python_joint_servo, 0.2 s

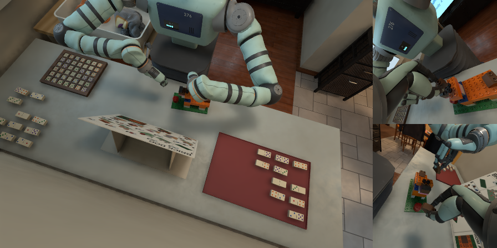R joints 67 53 -62 136 86 -68 52, 316 -12 884, -23 10 -97, 40 92 0, 4, tips 12 27 104, 14 50 106, 6 38 52. L joints 60 53 -41 120 158 -114 -36, 316 121 926, -10 -11 -99, 87 48 -15, 4, tips 14 -27 104, 14 -50 105, 6 -38 53. Torso joints 195. Base. Camera 777 199 1597, -39 -6 -92, -30 95 6
right.servo_j([1.170, 0.919, -1.088, 2.378, 1.499, -1.178, 0.913])
right.gripper.move(0.004)
right.move_thumb(0.012, 0.027, 0.104)
right.move_index(0.014, 0.050, 0.106)
right.move_middle(0.006, 0.038, 0.052)
left.servo_j([1.043, 0.933, -0.723, 2.096, 2.762, -1.995, -0.629])
left.gripper.move(0.004)
left.move_thumb(0.014, -0.027, 0.104)
left.move_index(0.014, -0.050, 0.105)
left.move_middle(0.006, -0.038, 0.053)
torso.move(0.195)
base.move(0.000, 0.000, 0.000)

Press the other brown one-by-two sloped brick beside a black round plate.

right.servo_j([1.170, 0.922, -1.086, 2.380, 1.501, -1.177, 0.911])
right.gripper.move(0.000)
right.move_thumb(0.014, 0.042, 0.099)
right.move_index(0.016, 0.033, 0.099)
left.servo_j([1.081, 0.899, -0.782, 2.137, 2.761, -2.043, -0.635])
left.gripper.move(0.000)
left.move_thumb(0.015, -0.042, 0.099)
left.move_index(0.016, -0.034, 0.099)
